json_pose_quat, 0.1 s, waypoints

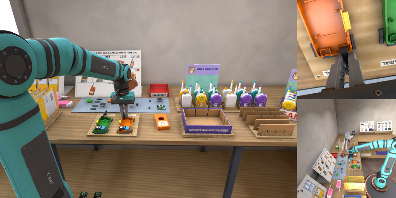R 437 313 24, 2 0 -100, -83 55 -2, 9. Base. Camera 97 -479 523, 47 77 -43, 85 -53 -2
{"arm": {"position": [0.437, 0.313, 0.024], "rotation": [0.011, -0.474, 0.881, -0.005], "gripper": 0.009}, "base": [0.000, 0.000, 0.000]}

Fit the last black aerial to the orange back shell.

{"arm": {"position": [0.437, 0.312, 0.024], "rotation": [0.010, -0.473, 0.881, -0.004], "gripper": 0.024}}
